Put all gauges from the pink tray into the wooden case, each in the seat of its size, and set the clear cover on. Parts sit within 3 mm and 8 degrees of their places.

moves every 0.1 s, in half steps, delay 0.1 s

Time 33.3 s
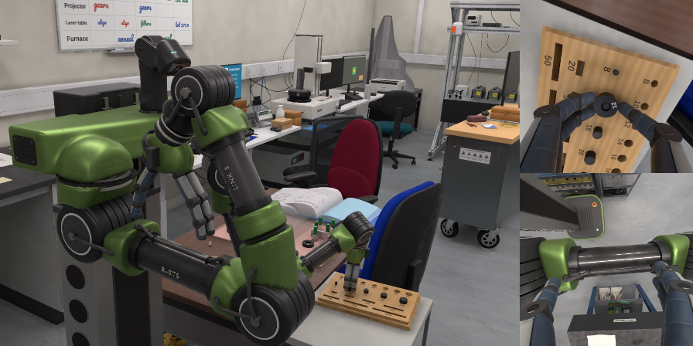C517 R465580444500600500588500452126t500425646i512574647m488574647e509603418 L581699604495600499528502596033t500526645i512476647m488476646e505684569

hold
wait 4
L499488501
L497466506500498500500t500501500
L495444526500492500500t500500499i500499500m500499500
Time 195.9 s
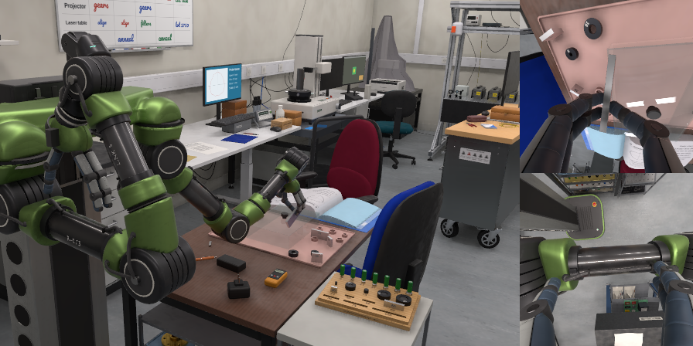C517 R415580471500600500587500451126t500425646i512574647m488574647e459604445 L545673692538591516426520564003t500510645i512491647m488491646e479666626

L571500380478466427500
L565500383465462429500
L560500389455460434500
L557500395444458440500
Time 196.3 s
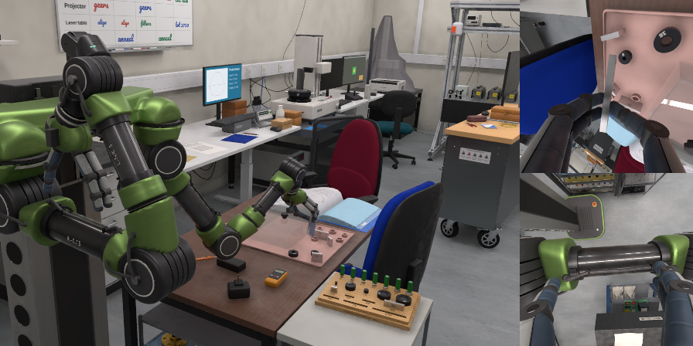C517 R415580471500600500587500451126t500425646i512574647m488574647e459604446 L558673673567572517430555546003t500510645i512491647m488491646e473674617

L553500399437458447500
L550498402432458456500
L546498404427458464500
L547498402421458473500
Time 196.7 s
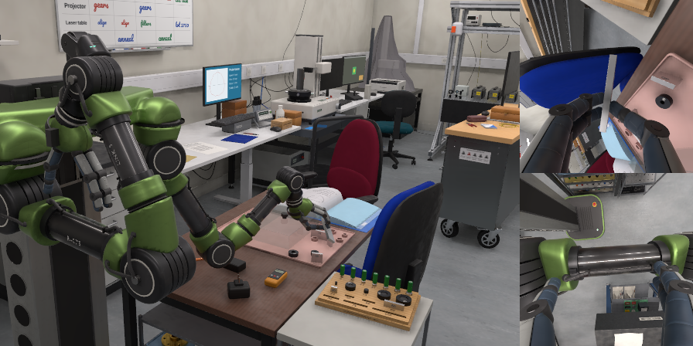C517 R415580471500600500587500451126t500425646i512574647m488574647e459604446 L567673657582555514443582508003t500511645i512491647m488491646e469677612

L547498399419458482500
L550496393418460492500
L551494386417460502500
L554494378420464513500
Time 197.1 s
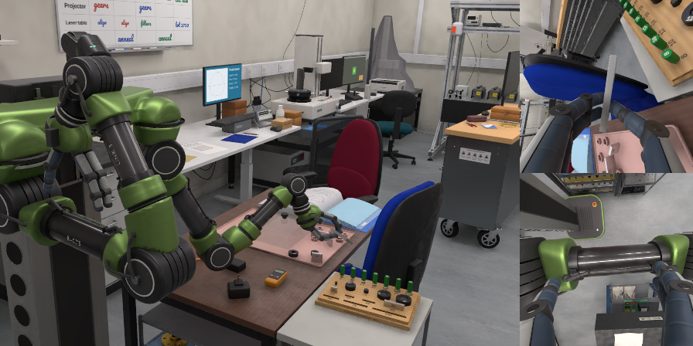C517 R415580471500600500587500451126t500425646i512574647m488574647e459604446 L575673641585552511455580461003t500511645i512491647m488491646e471676610

L555494371423468521500
L555492365432472529500
L553494364440476535500
L550494361453480538500
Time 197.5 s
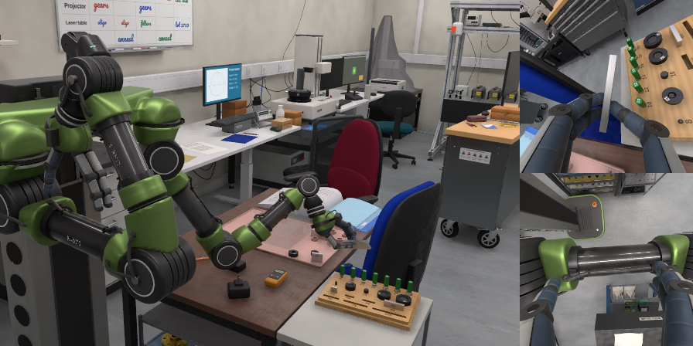C517 R415580471500600500587500451126t500425646i512574647m488574647e459604446 L585673618575566501459548423003t500511645i512491647m488491646e480672607

L549498360466484542500
L546504357478486545500
L542514358488490549500
L539530361496494551500
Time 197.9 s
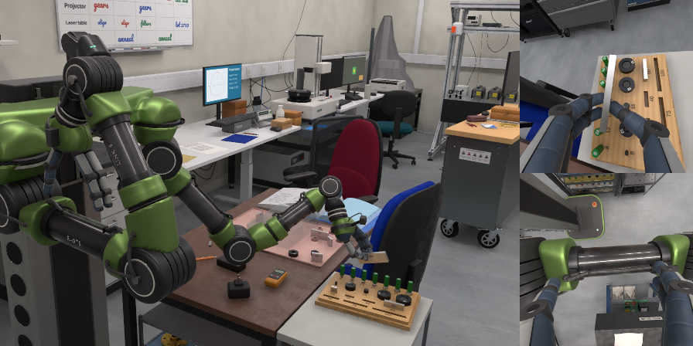C517 R415580471500600500587500451126t500425646i512574647m488574647e459603446 L592674599560580496457527414003t500511645i512491647m488491646e493664601

L535544366503496549500
L528562382506492538500
L521574402504488523500
L510576433502488510500
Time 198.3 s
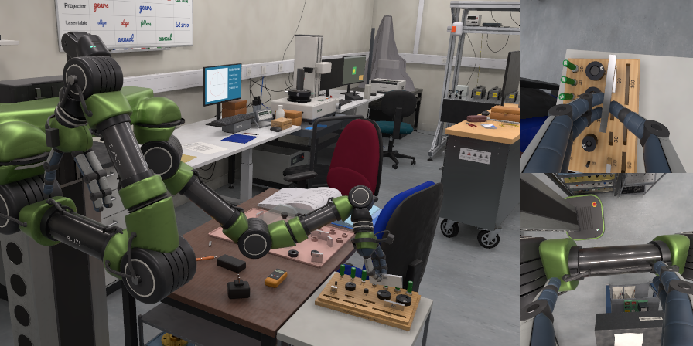C517 R415580471500600500587500451126t500425646i512574647m488574647e459603446 L598683579537593498455517412003t500511645i512491647m488491646e503655592

L504566460500490503500
L499544483
hold
hold
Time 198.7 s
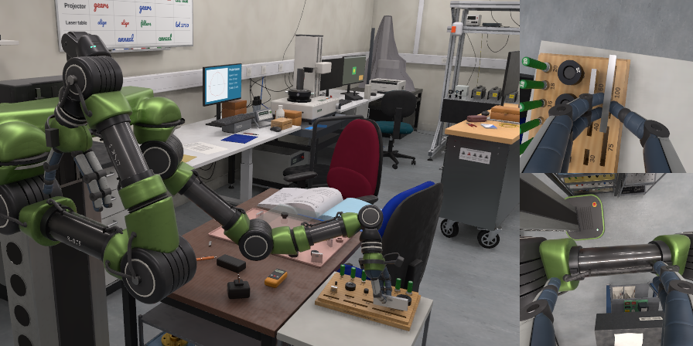C517 R415580471500600500587500451126t500425646i512574647m488574647e459603446 L599693572534594501459516410003t500511645i512491647m488491646e502656589

hold
hold
hold
L497502500500500497500
L497506500500498494500
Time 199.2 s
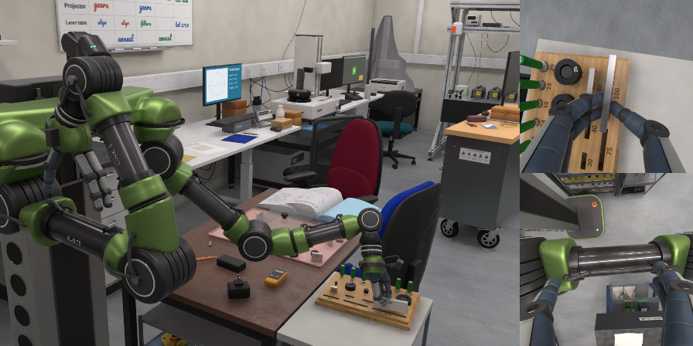C517 R415580471500600500587500451126t500425646i512574647m488574647e459603446 L599694572535594501460516410003t500511645i512491647m488491646e502656589

L496510499
L496508499
L496504496
L496502496
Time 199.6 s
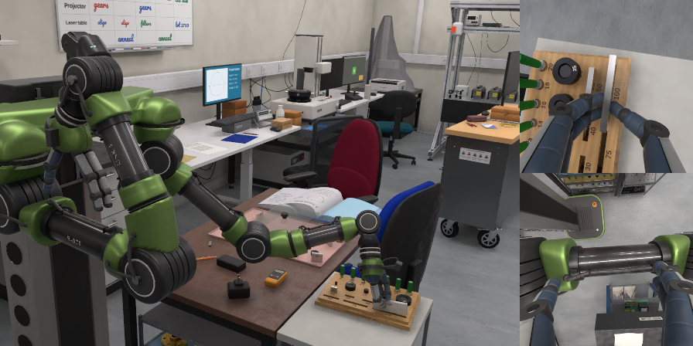C517 R415580471500600500587500451126t500425646i512574647m488574647e459603446 L599696572537593501461516410003t500511645i512491647m488491646e500658589

L494502500496500502500
L492504506490500505500
L495504506492500509500
L496502504496500510500
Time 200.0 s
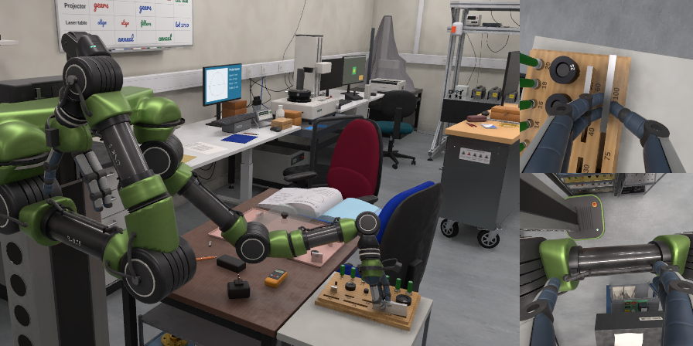C517 R415580471500600500587500451126t500425646i512574647m488574647e459603446 L598697572535593499460514409003t500511645i512491647m488491646e500658590

L501504499502500510500
L503508497505500510500
hold
hold
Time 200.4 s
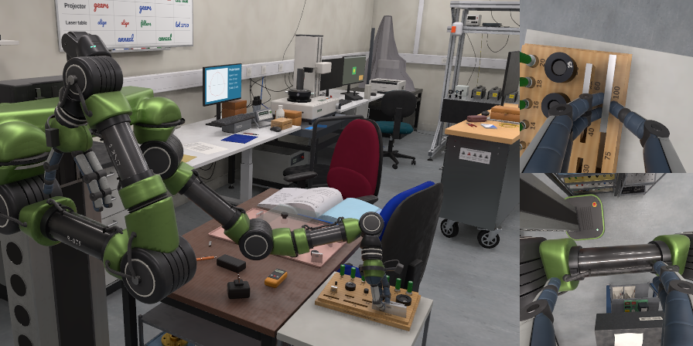C517 R415580471500600500587500451126t500425646i512574647m488574647e459603446 L599698572530595499460512409003t500511645i512491647m488491646e503654590

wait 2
L497496500500500500500
hold
Lt500483492i500517491m500516492
L499496499t500494498i500506498m500506498
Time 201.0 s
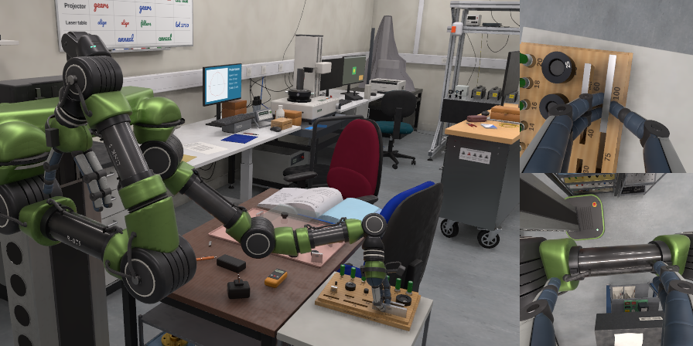C517 R415580471500600500587500451126t500425646i512574647m488574647e459603446 L599699572529596500460512409003t500511645i512491647m488491646e504654590

Lt500501500i500499500m500499500
Lt500502500i500498500m500498500
L497496500t500502500i500497500m500497500
Lt500502499i500497499m500497499
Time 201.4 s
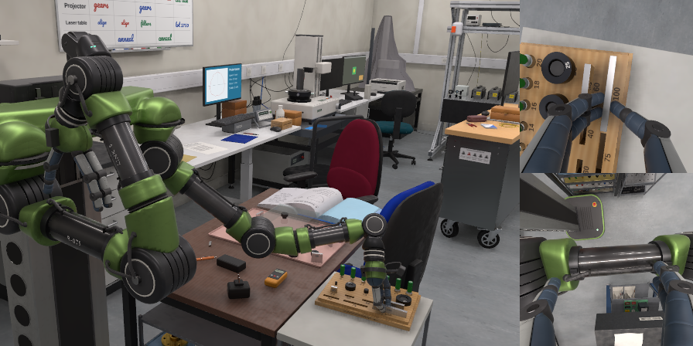C517 R415580471500600500587500451126t500425646i512574647m488574647e459603446 L599699572529596499460512409008t500513645i512489647m488488647e504654590

Lm500498500
Lt500501500i500497500m500498500
hold
Lt500501501
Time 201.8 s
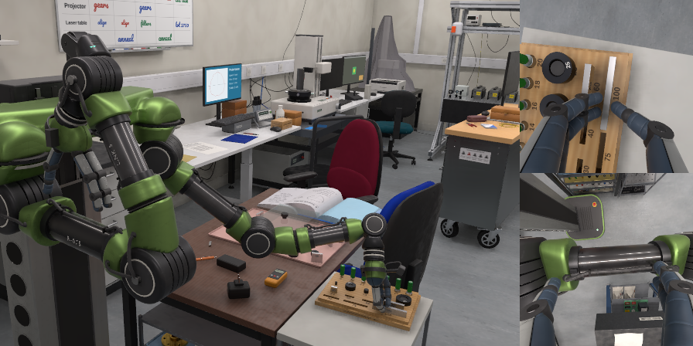C517 R415580471500600500587500451126t500425646i512574647m488574647e459603446 L599699572529596499460512409014t500516645i512485647m488485646e504654590

Lm500499500
hold
L497494500
L497476503
L492454509500496500500
L479436532500488503500
L462430558500476506500
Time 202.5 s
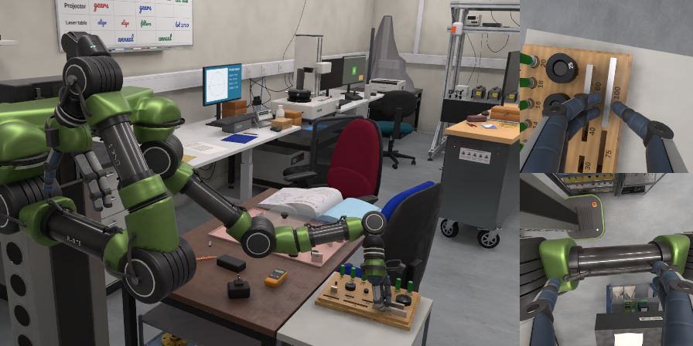C517 R415580471500600500587500451126t500425646i512574647m488574647e459603446 L598693574529596500461512409014t500516646i512485647m488485646e504654590

L446436584500466508500
L436448601500458508500t500504500i500496500m500496500
L432464611499454510500t500513500i500487500m500488500
L429478617499452510500t500516500i500484500m500484500
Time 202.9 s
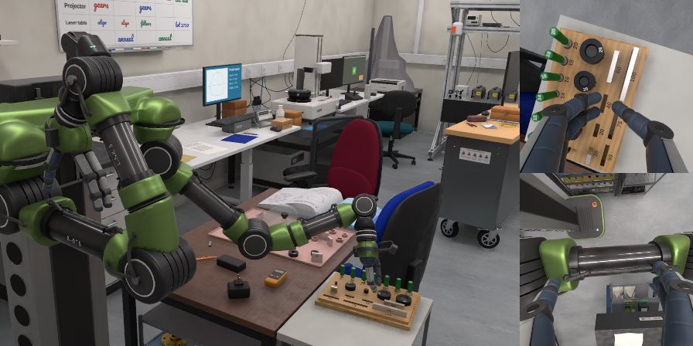C517 R415580471500600500587500451126t500425646i512574647m488574647e459603446 L591685586525597505477510403018t500518646i512483647m488483646e499659596

L429488617499452510500i500488500
L428494616497450509500
L428498616497450509500
L428498616496450507500
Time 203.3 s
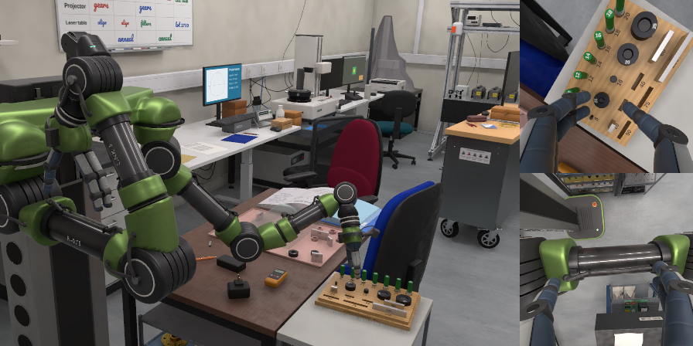C517 R415580471500600500587500451126t500425646i512574647m488574647e459603446 L580684605518598509503509400046t500532646i512469647m488469647e491665603

L429498617496450507500
L429498617496450507500
L428500619495452509500
L428498619495452509500
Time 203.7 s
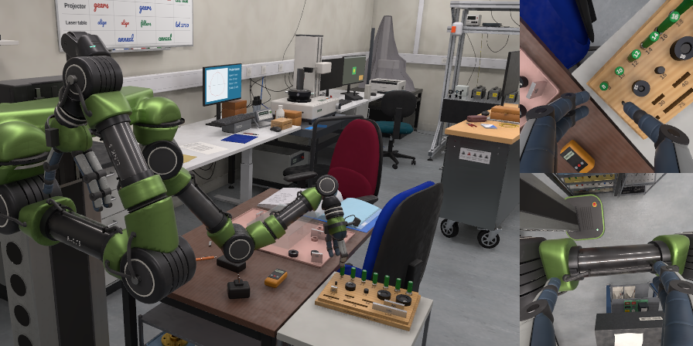C517 R415580471500600500587500451126t500425646i512574647m488574647e459603446 L569684623512599511530507405047t500533646i512469647m488468647e484669610

L428498619495452509500
L426498620495452509500
L426500620493452507500
L425506622492452509500
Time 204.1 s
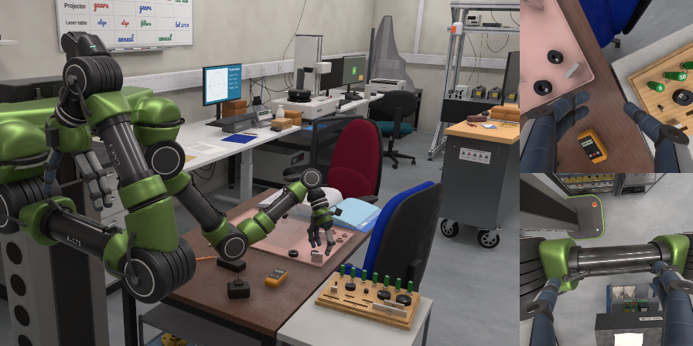C517 R415580471500600500587500451126t500425646i512574647m488574647e459604446 L557684642505599509553505415047t500533646i512469647m488468647e479670617

L426516620493450507500
L428528619493452507500
L435544608493456504500
L444556593494462503500
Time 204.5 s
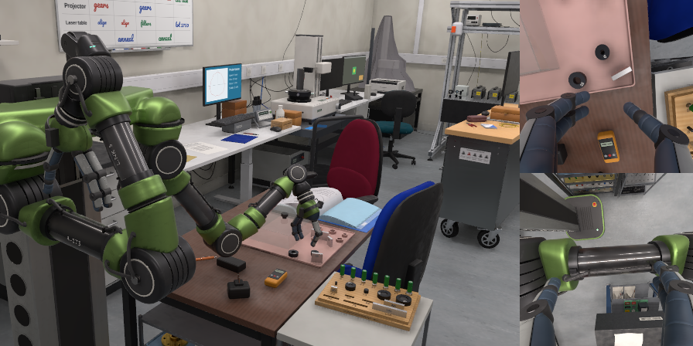C517 R415580471500600500587500451126t500425646i512574647m488574647e459604446 L545688663498600504575504434047t500533646i512469647m488468647e473671624

L460562564496474502500
L473558538499484501500
L486540517
L493522507
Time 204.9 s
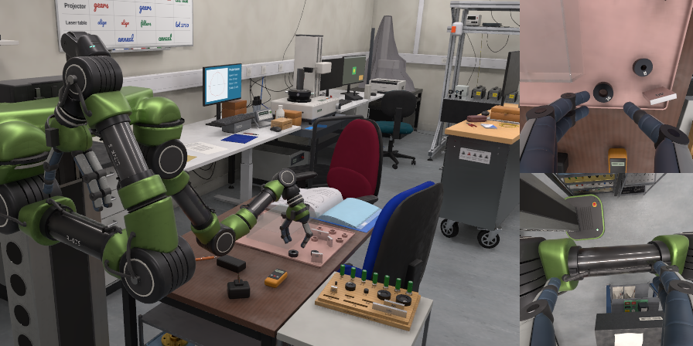C517 R415580471500600500587500451126t500425646i512574647m488574647e459604445 L540697671497600502582504443047t500533646i512469647m488468647e468673625

hold
hold
hold
hold
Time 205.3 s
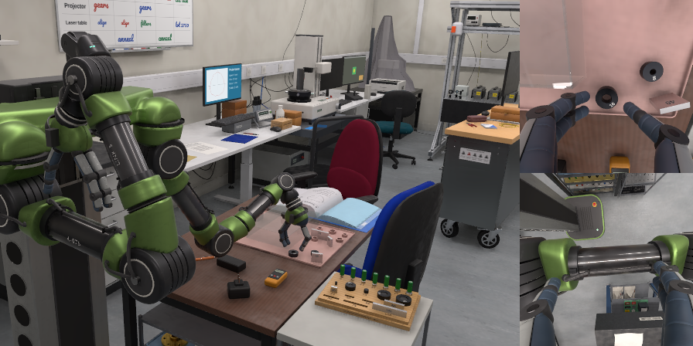C517 R415580471500600500587500451126t500425646i512574647m488574647e459604446 L540698672497600502583504444047t500533646i512469647m488468647e468673625

L499512499
L499528499
L499538499
L499536499
L497524497
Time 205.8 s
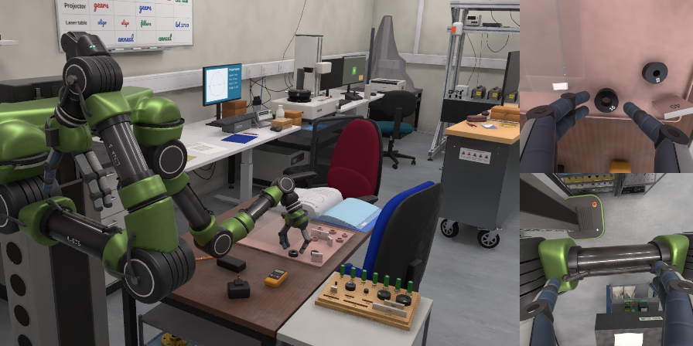C517 R415580471500600500587500451126t500425646i512574647m488574647e459604446 L540703672497600502583504444047t500533646i512469647m488468647e467674624

hold
hold
Lt500496500i500505500m500504500
Lt500495500m500505500
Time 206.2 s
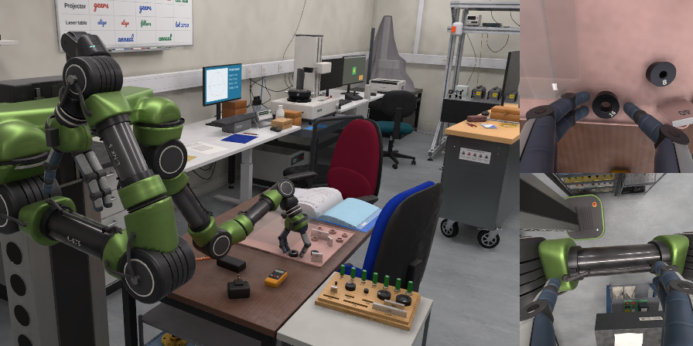C517 R415580471500600500587500451126t500425646i512574647m488574647e459604446 L540705671497600502583504444046t500532646i512470647m488469647e467674623

Lt500495500i500506500m500505500
Lt500495500i500506500m500505500
Lt500495500i500506500m500505500
Lt500495500i500506500m500505500
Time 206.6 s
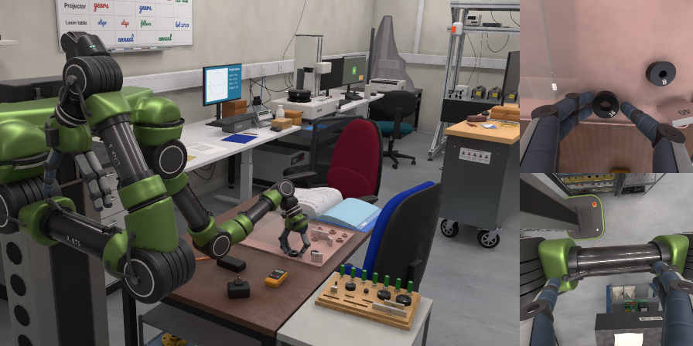C517 R415580471500600500587500451126t500425646i512574647m488574647e459604446 L540705671497600502583504444035t500527646i512476647m488474647e467674623

Lt500499500i500501500m500505500
Lt500499500i500502499m500501500
Lt500493498i500507498m500504499
Lt500486495i500512496m500509497
Lt500482494i500514496m500512496
L499496501
L497492500t500484495i500514496
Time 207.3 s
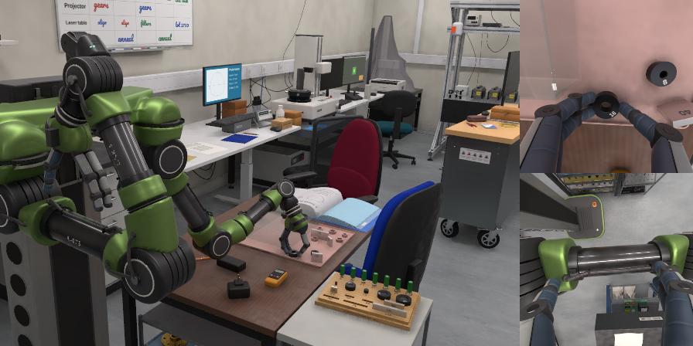C517 R415580471500600500587500451126t500425646i512574647m488574647e459604446 L540705671497600502583504444030t500524645i512478647m488478646e467674623

L497484500
L499478499
L499472499
L499470499
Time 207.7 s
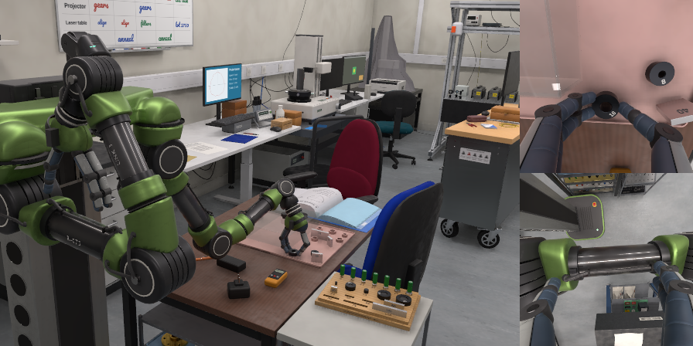C517 R415580471500600500587500451126t500425646i512574647m488574647e459604446 L540703671497600502583504444029t500524645i512478647m488478646e467674624

L497476500
L497484500
hold
hold
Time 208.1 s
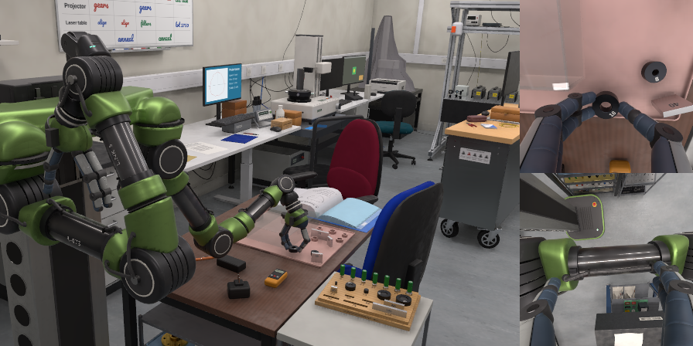C517 R415580471500600500587500451126t500425646i512574647m488574647e459604445 L540700671497600502583504444029t500524645i512478647m488478646e468673624

hold
L503474494
L508450488500504500500
L529426469500514500500
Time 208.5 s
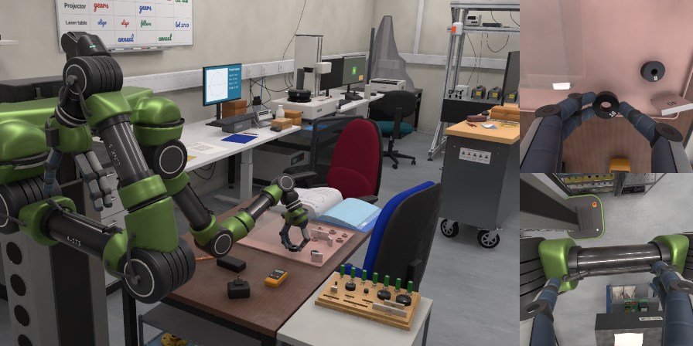C517 R415580471500600500587500451126t500425646i512574647m488574647e459604445 L540696670497600502582504443029t500524645i512478647m488478646e469673625

L548416449500524500500
L568422424500534500500
L579434407500540500500
L587452392499544499500
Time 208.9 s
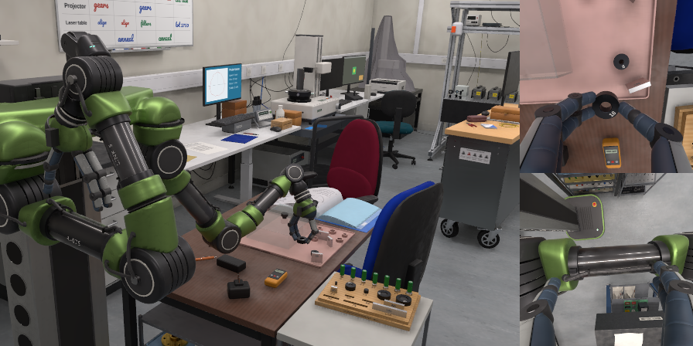C517 R415580471500600500587500451126t500425646i512574647m488574647e459604445 L550686661497600503572504431029t500524645i512478647m488478646e477668625

L589466386500546497500
L591478382500548497500
L589488378500548497500
L586492375499548499500
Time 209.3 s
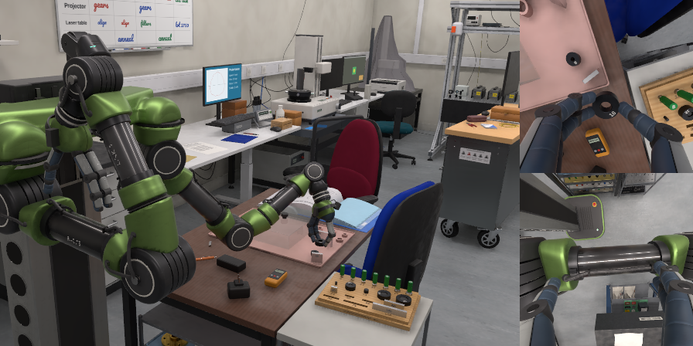C517 R415580471500600500587500451126t500425646i512574647m488574647e459604445 L564682643499600504553504415029t500524645i512478647m488478646e487663620

L585496374500548500500
L582498371500548500500
L580500370500548500500
L576508368500548500500
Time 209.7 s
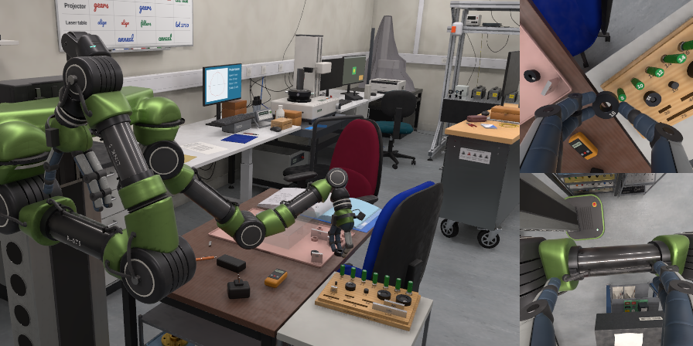C517 R415580471500600500587500451126t500425646i512574647m488574647e459603446 L578682623499600504529504404029t500524645i512478647m488478646e497657613

L572520370500546500500
L564536379499544499500
L553550393500538497500
L535558421500528497500
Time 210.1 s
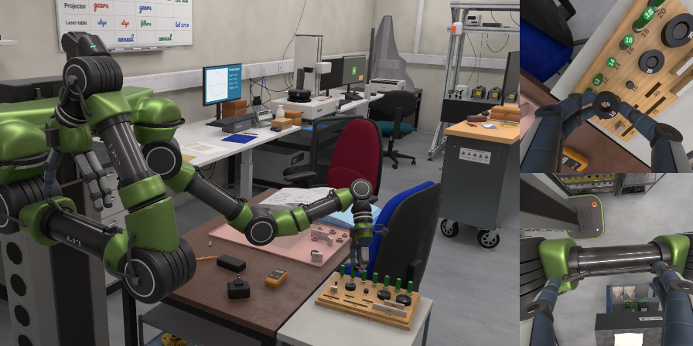C517 R415580471500600500587500451126t500425646i512574647m488574647e459603446 L589687604500600504505504400029t500524645i512478647m488478646e506650604

L519556450
L508540474499508499500
hold
hold
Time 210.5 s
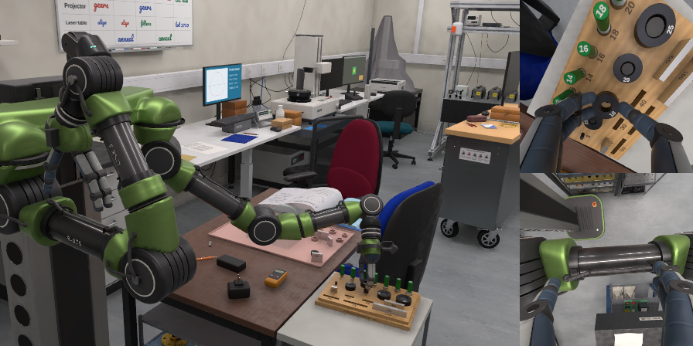C517 R415580471500600500587500451126t500425646i512574647m488574647e459603446 L592695598500600504497504400029t500524645i512478647m488478646e507649601

hold
hold
L499502499501500499500
L499506499
L497510500
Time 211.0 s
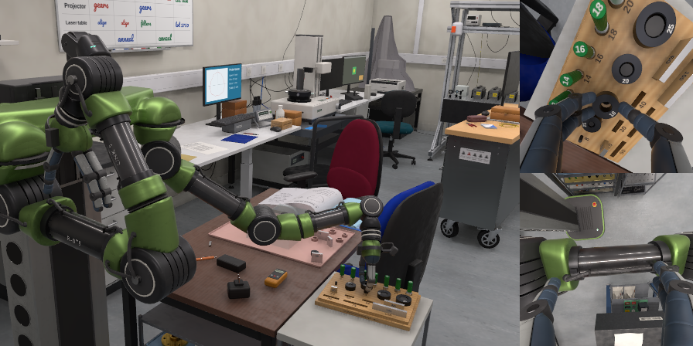C517 R415580471500600500587500451126t500425646i512574647m488574647e459603446 L592696598501600504497504400029t500524645i512478647m488478646e507649601

L497512500
L497512500
L497512500
L497512500
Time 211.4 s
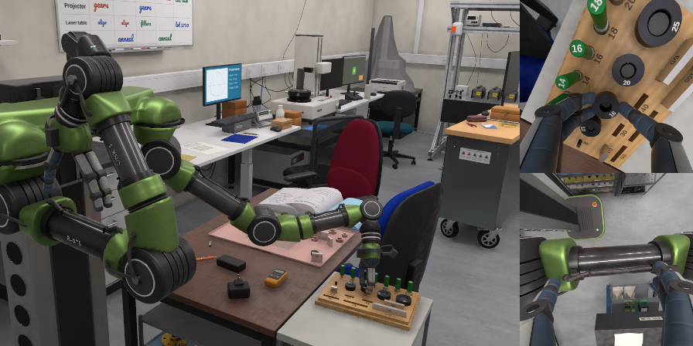C517 R415580471500600500587500451126t500425646i512574647m488574647e459603446 L592698598501600504497504400029t500524645i512478647m488478646e507649601

L497510500
hold
hold
hold
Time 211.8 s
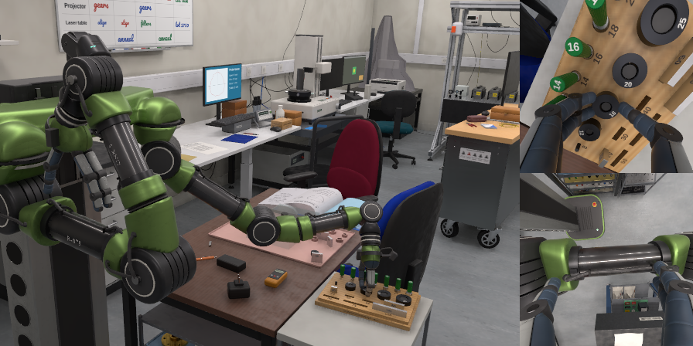C517 R415580471500600500587500451126t500425646i512574647m488574647e459603446 L592699598501600504497504400029t500524645i512478647m488478646e507650601

hold
L499498499t500492498i500507498m500506498
Lt500499500i500501500m500501500
Lt500502500i500499500m500499500
Lt500503500i500497500m500497500
Lt500503500i500496500m500496500
Lt500503500
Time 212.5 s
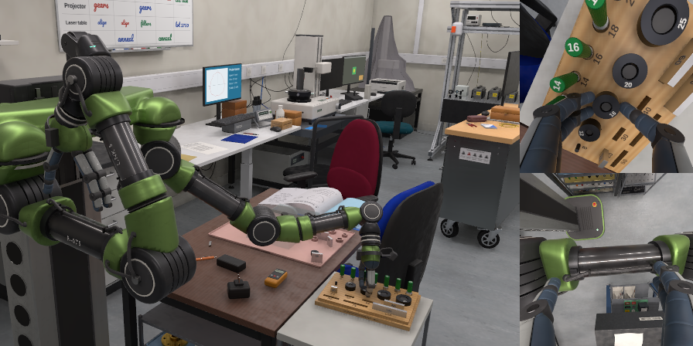C517 R415580471500600500587500451126t500425646i512574647m488574647e459603446 L593699598501600504497504400036t500527645i512475647m488475647e507649601

Lt500503500
Lt500503500
Lm500499500
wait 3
L494486500
L496464502
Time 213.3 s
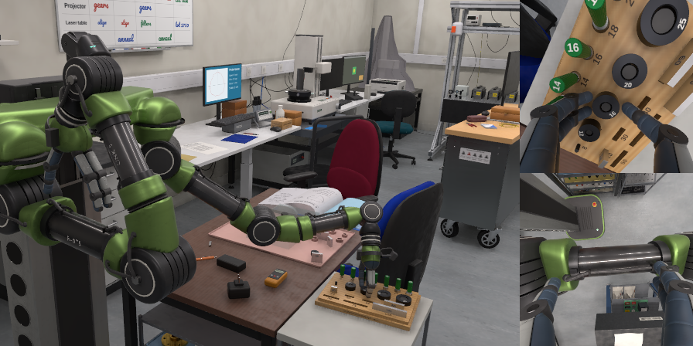C517 R415580471500600500587500451126t500425646i512574647m488574647e459603446 L593699598501600504497504400041t500530645i512473647m488472647e507649601

L492434512500494500500t500499500i500498500m500499500
L486406530500484500500
L475394553501470499500
L465394576501456499500
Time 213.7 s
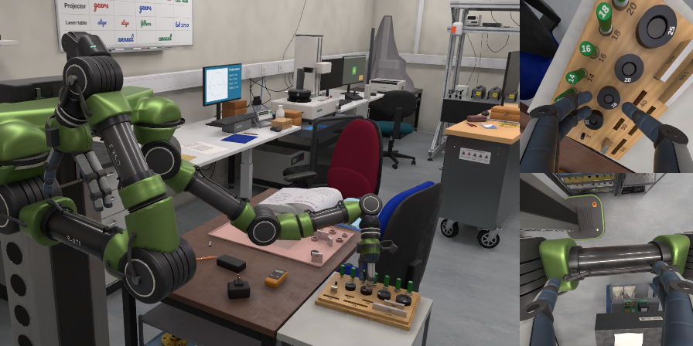C517 R415580471500600500587500451126t500425646i512574647m488574647e459603446 L591690601501600504502504400041t500530645i512471647m488472647e506650603

L458404595501444501500t500493501i500510500m500509500
L456416612501436501500t500489501i500512500m500511500
L455428622501430501500t500497500i500502499m500501500
L455442630501424501500t500494498i500506498m500505499
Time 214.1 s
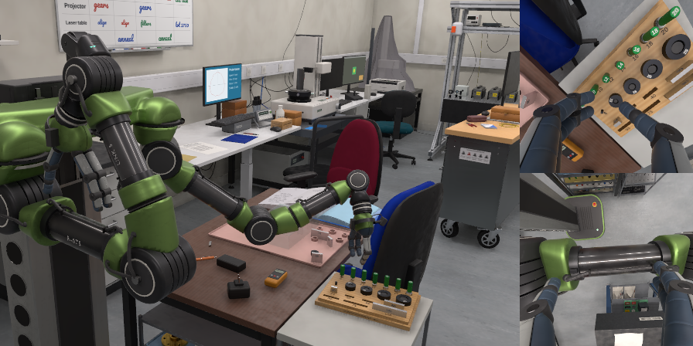C517 R415580471500600500587500451126t500425646i512574647m488574647e459603446 L586675616500600505531505405026t500522646i512479647m488479647e502652610

L458456636501420501500t500496500i500504500m500504500
L461468641501416501500t500494499i500505499m500505499
L467478644502414504500t500490497i500508498m500508498
L470488647502414504500t500501500i500500501m500500501
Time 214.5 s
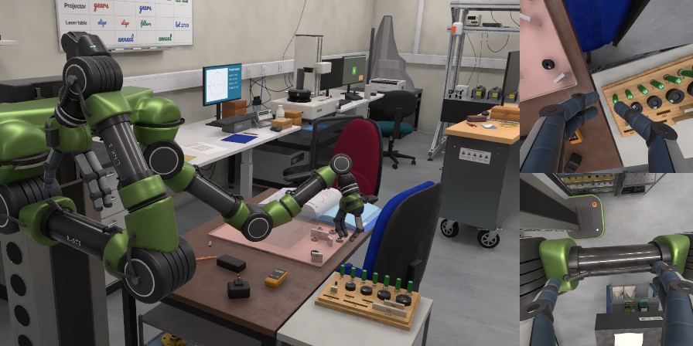C517 R415580471500600500587500451126t500425646i512574647m488574647e459603446 L579668637497600505569506428017t500517645i512483646m488483646e499653620

L477498648503414503500t500498500i500503500m500503500
L481508649501412501500t500504502i500497501m500498501
L488520648501414501500
L493530646501414501500
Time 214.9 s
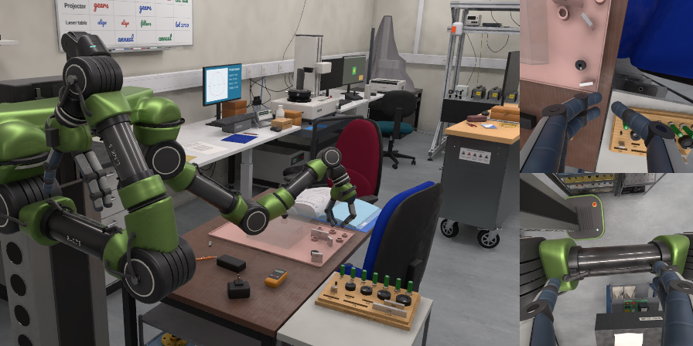C517 R415580471500600500587500451126t500425646i512574647m488574647e459604445 L576668660493600502594508467015t500516645i512485646m488485646e496651628

L499546642501418501500
L503562634501422501500
L507576619501432501500
L506590599503444500500
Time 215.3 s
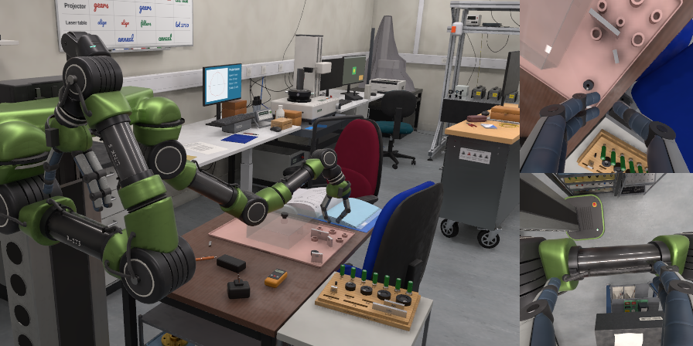C517 R415580471500600500587500451126t500425646i512574647m488574647e458604445 L576676682491600497599509511017t500518645i512483647m488484647e496645636

L505592571503460500500
L503586544503476500500
L501564520503488500500
L499540507
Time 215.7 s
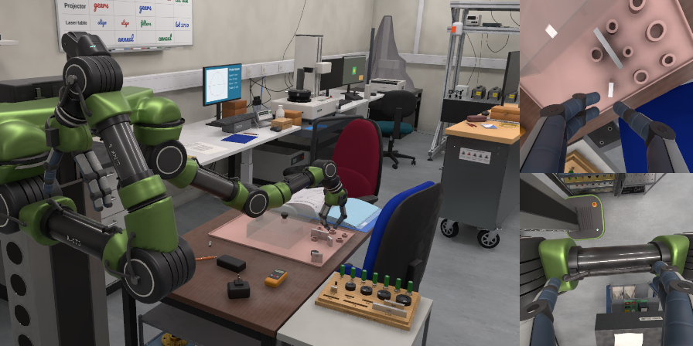C517 R415580471500600500587500451126t500425646i512574647m488574647e458604445 L577690694491599496594510532018t500518645i512483647m488483647e496642639

hold
hold
hold
hold
